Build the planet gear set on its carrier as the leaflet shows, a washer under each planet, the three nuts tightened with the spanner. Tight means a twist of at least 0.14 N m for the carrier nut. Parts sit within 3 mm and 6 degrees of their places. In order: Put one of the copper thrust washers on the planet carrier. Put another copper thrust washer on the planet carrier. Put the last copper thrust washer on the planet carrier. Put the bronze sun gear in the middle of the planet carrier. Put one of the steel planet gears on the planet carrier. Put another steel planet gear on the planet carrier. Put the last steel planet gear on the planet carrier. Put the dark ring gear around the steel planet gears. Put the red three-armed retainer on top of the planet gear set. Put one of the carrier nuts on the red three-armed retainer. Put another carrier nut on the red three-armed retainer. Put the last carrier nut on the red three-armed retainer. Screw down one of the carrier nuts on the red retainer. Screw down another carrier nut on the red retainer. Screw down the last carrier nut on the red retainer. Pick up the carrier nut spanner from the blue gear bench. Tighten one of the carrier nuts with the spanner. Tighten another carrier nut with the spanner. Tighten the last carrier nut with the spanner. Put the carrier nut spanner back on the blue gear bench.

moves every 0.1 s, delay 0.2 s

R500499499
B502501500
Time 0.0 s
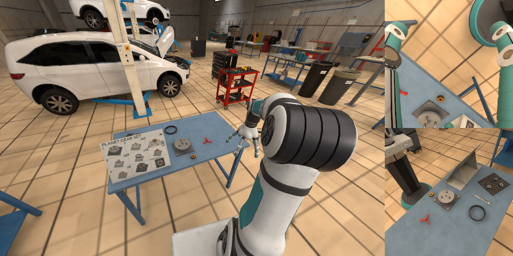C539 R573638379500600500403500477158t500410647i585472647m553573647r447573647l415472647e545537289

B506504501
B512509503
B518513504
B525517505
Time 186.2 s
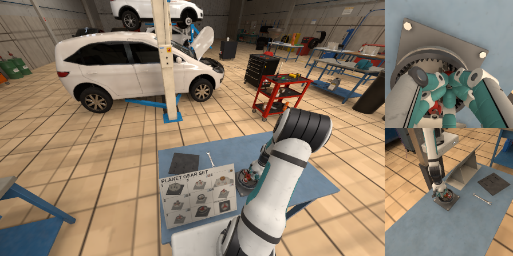C539 R603698364500600500466500406010t500487645i512495645m508509645r493510645l489496645e568554313

R499497500500478500500i499501499m498499499r501498499l502501499
R499493500500456500500t500501500i499500500m499500500r500499500l501500500
R500494499500449500500t500499500i501499500m501500500r500501500l499500500
R500497499500449500500t500498501i503499501m502502501r498503501l496499501
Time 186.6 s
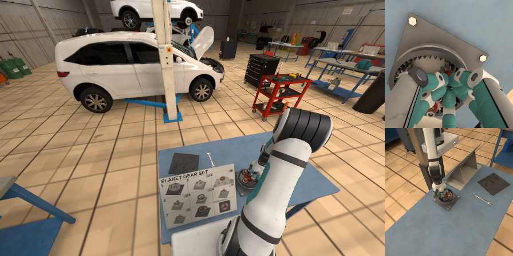C539 R603697364500600500487500401009t500487645i511496645m508510645r493510645l489496645e568554313

R500499499500449500500t500497501i504499501m502503501r497503501l496499501
R500499499500449500500m501503501l496499501
R500499498500449500500t500498501i502500501m501503501r498502501
R500499498500449501500
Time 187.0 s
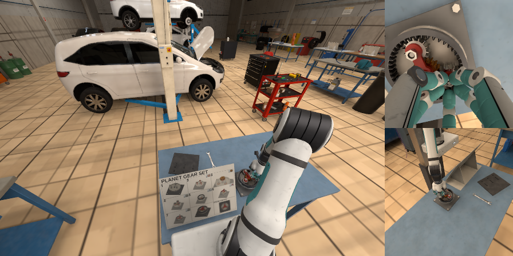C539 R603696364500600500568500427016t500484646i515494646m510512646r491513646l485495646e568553312

R500499499500449501500
R500499500500449500500i501500500
R500499499500449500500
R500499499500449500500
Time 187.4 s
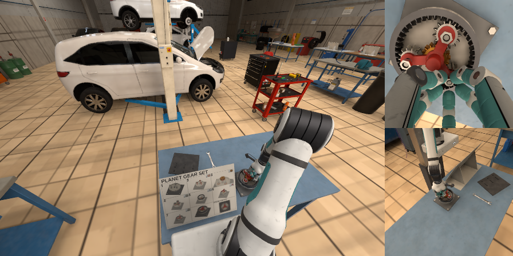C539 R603696364500600500599500486018t500483647i516494646m510514646r490514647l484495646e568553312

R500499499501449500500
R499499499500449500500
R499499499500449500500
R500499499500449500500
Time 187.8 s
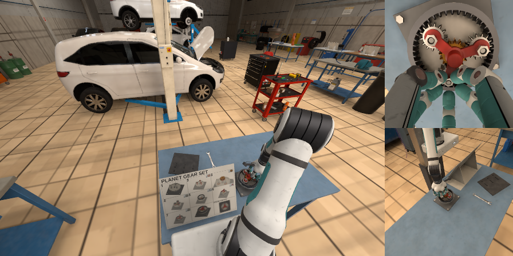C539 R603696365500600500574500567018t500483647i517494646m510514646r490514647l484495646e568553312

R500500499500449500500
R500500499500449500500
R500500499500449500500
R500499499500449500500
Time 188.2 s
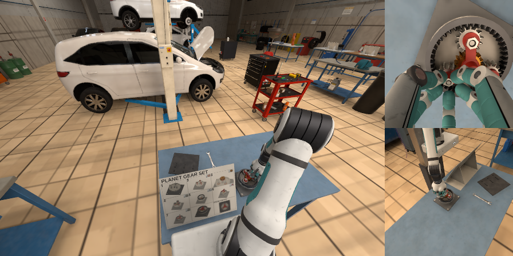C539 R603696365500600500516500599018t500483647i517494646m510514646r490514647l484495646e568553312

R499499499500449500500
R500499499500449500500
R500499499500449500500
R499501499500449500500
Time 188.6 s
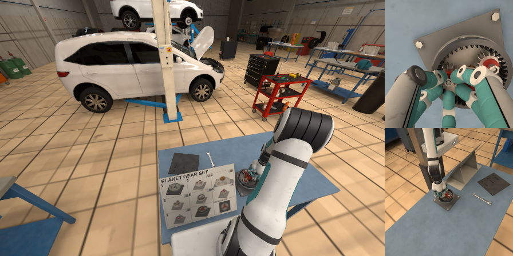C539 R603696365500600500442500581018t500483647i517494646m510514646r490514647l484495646e568553312

R499502499500449500500
R500503499500449500500
R500504499501449500500
R500504499501449500500t500504500i498501500m498498500r502497500l502500500
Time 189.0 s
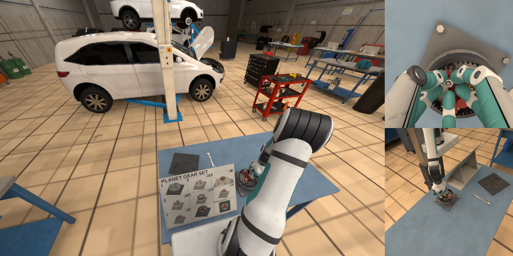C539 R603697365500600500401500517018t500483647i517494646m510514646r490514647l484495646e568553312

R499502498500449500500t500505499i496501500m497496500r504498500l504501500
R498501497500453500500t500504499
R498501497500472500500t500501499i499500499m499498498r502503500l501501499
Rt500504498i496502497m497495496r504499498l505502497
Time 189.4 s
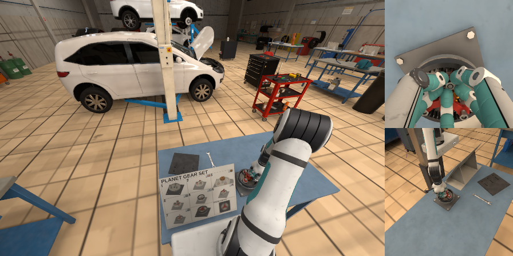C539 R603698365500600501417500444011t500487646i515495646m509513647r490507645l485495647e569554313

Rt500504498m497497497r504496497
Rm498498499r503495497
R500499498500505499500r502494497
R500499498500523500500
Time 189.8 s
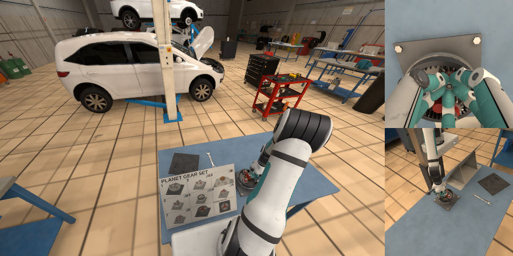C539 R603698364500600500427500432010t500487646i513496645m508511645r492510646l488496645e569554313

R500500499500542500500
R500500499500550500500t500505498i499501500r501495498l503502498
R500501499500552500500
R500501499499552500500
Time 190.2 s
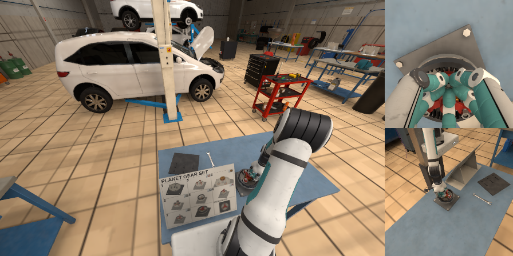C539 R603698365500600501403500477009t500487646i512496645m508511646r493509645l487496645e569554313

R499501499499552500500
R499502499500552500500
R499501499500551500500
R499501499500551500500m499500499l504501498
